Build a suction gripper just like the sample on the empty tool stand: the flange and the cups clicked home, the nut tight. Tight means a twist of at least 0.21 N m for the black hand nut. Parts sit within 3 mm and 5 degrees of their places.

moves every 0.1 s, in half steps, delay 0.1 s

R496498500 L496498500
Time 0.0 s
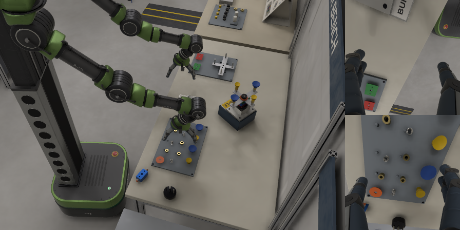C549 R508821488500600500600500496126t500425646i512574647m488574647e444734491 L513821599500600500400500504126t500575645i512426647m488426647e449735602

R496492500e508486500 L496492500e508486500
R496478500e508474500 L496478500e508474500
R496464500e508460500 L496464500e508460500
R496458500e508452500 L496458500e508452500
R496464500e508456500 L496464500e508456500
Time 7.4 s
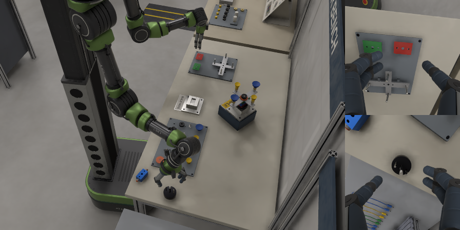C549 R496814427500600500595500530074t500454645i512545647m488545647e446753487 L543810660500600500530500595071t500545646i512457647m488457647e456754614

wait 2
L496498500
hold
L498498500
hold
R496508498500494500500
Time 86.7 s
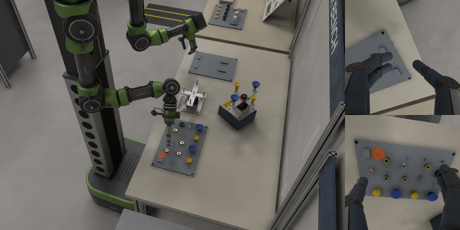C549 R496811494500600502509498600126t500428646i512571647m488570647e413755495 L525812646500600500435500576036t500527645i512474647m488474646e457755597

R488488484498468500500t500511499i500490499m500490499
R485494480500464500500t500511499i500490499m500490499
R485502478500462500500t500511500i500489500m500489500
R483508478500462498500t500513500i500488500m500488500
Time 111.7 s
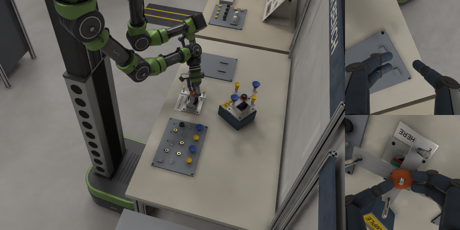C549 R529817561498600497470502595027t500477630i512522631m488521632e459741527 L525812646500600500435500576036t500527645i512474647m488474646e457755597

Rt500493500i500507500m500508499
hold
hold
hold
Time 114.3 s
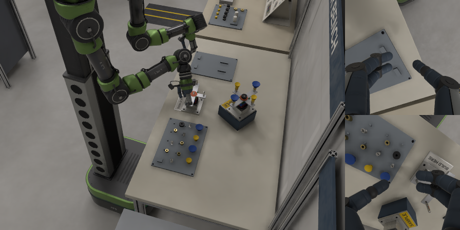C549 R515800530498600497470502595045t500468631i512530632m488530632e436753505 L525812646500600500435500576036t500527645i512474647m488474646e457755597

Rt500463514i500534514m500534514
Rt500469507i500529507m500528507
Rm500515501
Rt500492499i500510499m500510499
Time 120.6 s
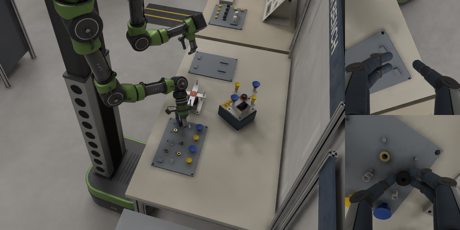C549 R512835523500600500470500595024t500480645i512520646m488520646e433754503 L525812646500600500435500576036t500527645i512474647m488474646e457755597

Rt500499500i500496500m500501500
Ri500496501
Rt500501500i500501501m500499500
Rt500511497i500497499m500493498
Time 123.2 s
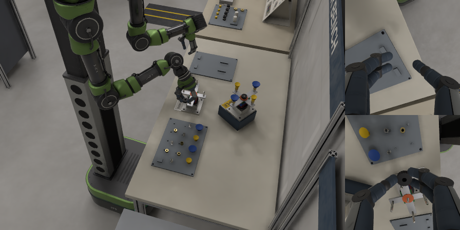C549 R517799534500600500410500544018t500483645i512517646m488520647e427755500 L525812646500600500435500576036t500527645i512474647m488474646e457755597

R528490571502450500500
R528500571502450500500
R528512569502450498500
R528520567502450498500t500515494i500487495m500485494
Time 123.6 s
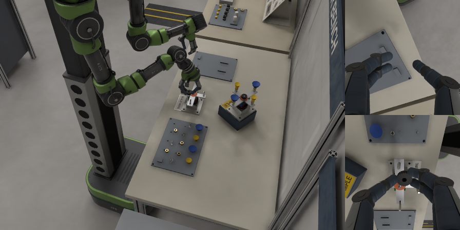C549 R522797547499600500401499514018t500483645i512517646m488520647e434754505 L525812646500600500435500576036t500527645i512474647m488474646e457755597

R526530565502450498500t500517493i500486494m500483494
R524536559502452500500t500518492i500484494m500482493
R519544547502456500500i500485494
R513544532502462498500
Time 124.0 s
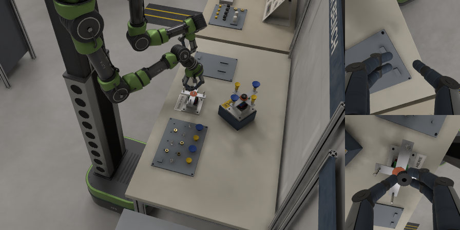C549 R527801556499600500401499489018t500483645i512517646m488519646e437753507 L525812646500600500435500576036t500527645i512474647m488474646e457755597

R506538516502474498500
R502528506
hold
hold
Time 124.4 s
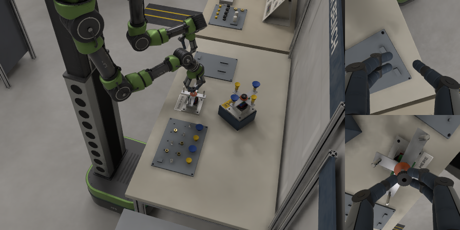C549 R529808560500600500404500472018t500484645i512517646m488519646e439752508 L525812646500600500435500576036t500527645i512474647m488474646e457755597

hold
hold
R500500498502500502500
R502500496504500504500
R502502494
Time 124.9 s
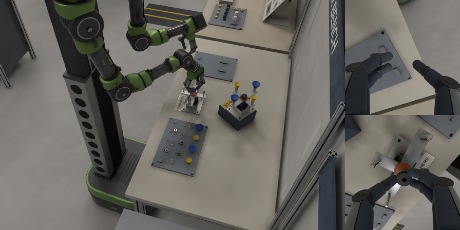C549 R529809560500600500404500472018t500484645i512517646m488519646e439752508 L525812646500600500435500576036t500527645i512474647m488474646e457755597

R500504496502500504500
R498506498
R498506500
R498506498
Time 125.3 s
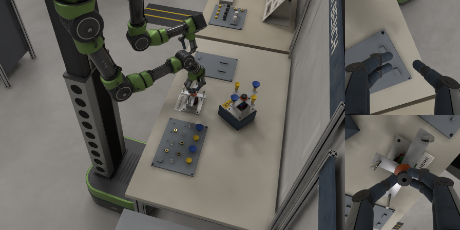C549 R529810560497600502404498472018t500484645i512517646m488519646e440752508 L525812646500600500435500576036t500527645i512474647m488474646e457755597

R498504498
R498504498
hold
hold
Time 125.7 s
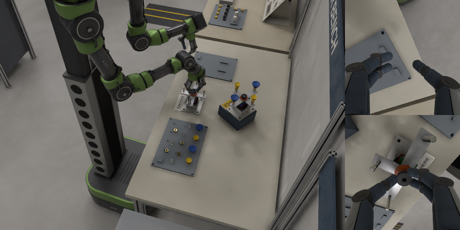C549 R530811560497600502404498472018t500484645i512517646m488519646e441752509 L525812646500600500435500576036t500527645i512474647m488474646e457755597

hold
R496502500498500496500t500516493
R496504500496500494500t500515494i500487495m500484494
R496506500t500513495i500489496m500486495
R496506500498508496500t500512495
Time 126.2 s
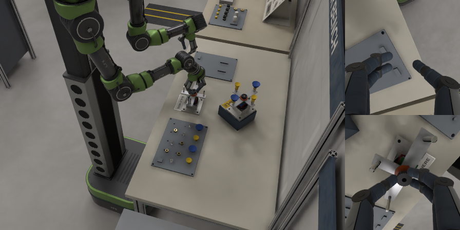C549 R530811560498600501404499472018t500483645i512517646m488519646e440752509 L525812646500600500435500576036t500527645i512474647m488474646e457755597

R500504498498540498500t500512496i500490497m500487496
R500500496500576500500t500511496
R500498496500606500500i500491497m500488496
R500498496500618498500
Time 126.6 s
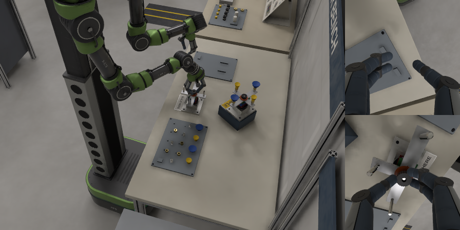C549 R529812560499600500401499488018t500483645i512517646m488519646e441752510 L524812646500600500435500576036t500527645i512474647m488474646e457755597

R498498494498624498500
R498498494498624498500
R498498494498626500500
R498498494498626500500
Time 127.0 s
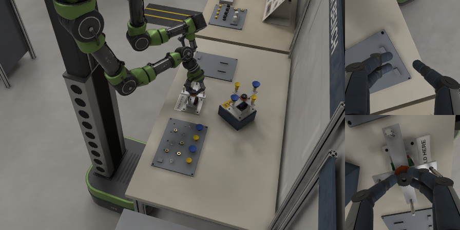C549 R529812560499600501414499552018t500483645i512517646m488519646e446750516 L524812646500600500435500576036t500527645i512474647m488474646e457755597

R496498494498626500500t500510497m500488496
R496498494498626500500
R496498496498624500500
R498500498498618502500t500507498i500492497m500490497
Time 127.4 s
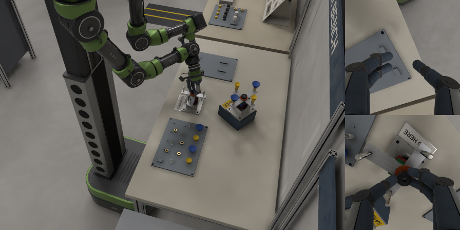C549 R529812559500600501467499595018t500483645i512517646m488520646e455745523 L524812646500600500435500576036t500527645i512474647m488474646e457755597

R496498500498586502500t500503499i500498499m500497499
R496498498500550502500t500500499i500501500m500501500
R496498498500522502500t500498499i500503500m500503500
R496496500502500502500t500498500
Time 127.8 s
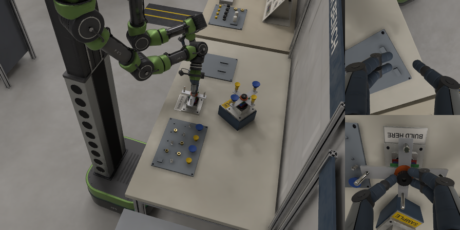C549 R529812559501600500521500598021t500482645i512519646m488521646e463739527 L525812646500600500435500576036t500527645i512474647m488474646e457755597

R498490498502456502500
R498484498502408500500
R500480498500370500500m500499500
R500480498498354498500
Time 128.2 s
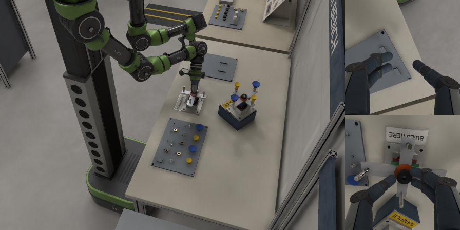C549 R529811559500600501504499600025t500480645i512521646m488522646e461741526 L525812646500600500435500576036t500527645i512474647m488474646e457755597

R500484498498350498500
R500492500500350498500t500498500
R502502500500350498500i500500501
R502510502500352498500t500498500
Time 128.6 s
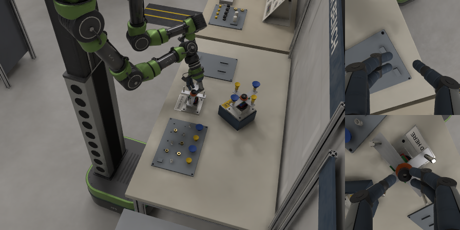C549 R529809559499600500430499571025t500480645i512521646m488522646e449748519 L524812646500600500435500576036t500527645i512474647m488474646e457755597

R500516502500352498500i500501500
R496518502502360498500t500503500i500497500m500497500
R496514502504396496500t500504500i500495500m500496500
R496508500504440496500t500504500m500501500
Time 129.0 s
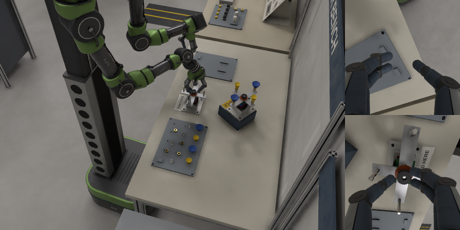C549 R529811560498600498400498497026t500478645i512521646m488521646e442752511 L525812646500600500435500576036t500527645i512474647m488474646e457755597

Rt500499500i500495500
R496500500502498500500t500501500i500499500m500499500
R498500500500534500500t500506498i500496498m500494499
R500498498500574500500t500509497i500496498m500493498
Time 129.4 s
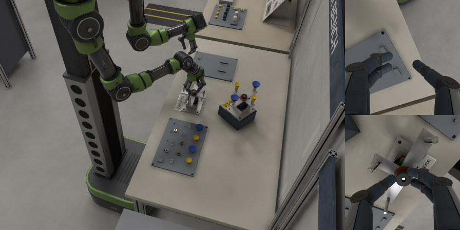C549 R529812560500600500404500472023t500480646i512517647m488521646e440752508 L525812646500600500435500576036t500527645i512474647m488474646e457755597

R500498498500604500500t500507498m500495499
R500496498500620500500t500507498i500496499m500494499
R498496496500624498500t500508497i500495498m500492498
R498498496498626498500t500509497i500493498m500491497
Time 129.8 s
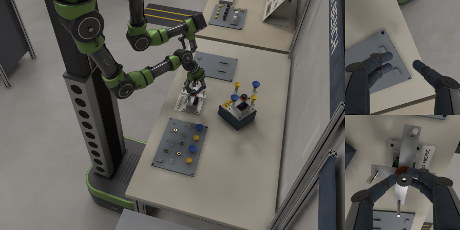C549 R529812560499600500403499526019t500482645i512516646m488521647e444750514 L525812646500600500435500576036t500527645i512474647m488474646e457755597

R498498496498626498500t500510496i500492497m500490496
R496498496498626500500t500511496i500491497m500489496
R496496496498626500500i500492497
R496496496498626500500
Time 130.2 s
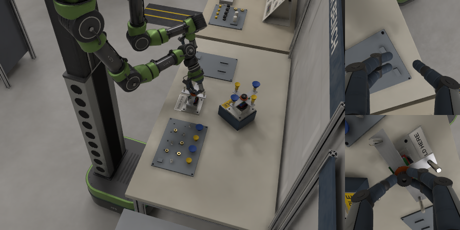C549 R529812559500600501435499576018t500483645i512515646m488520646e450747519 L525812646500600500435500576036t500527645i512474647m488474646e457755597

R496498498498626500500
R496498500498622502500t500508497i500494498m500491497
R494500500498592502500t500503499i500498499m500497499
R496500498t500499500i500501500m500501500
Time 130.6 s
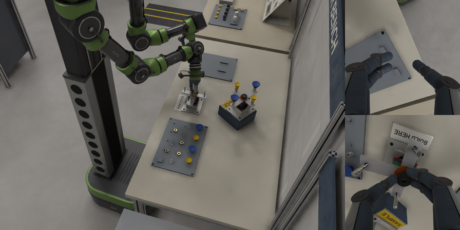C549 R529812560501600501507499600018t500483645i512515646m488520646e462740527 L525812646500600500435500576036t500527645i512474647m488474646e457755597

R496500498500522502500t500498500i500502500m500502500
R498498498500502502500t500498500i500502500m500502500
R498492496500460500500
R498484496500412500500
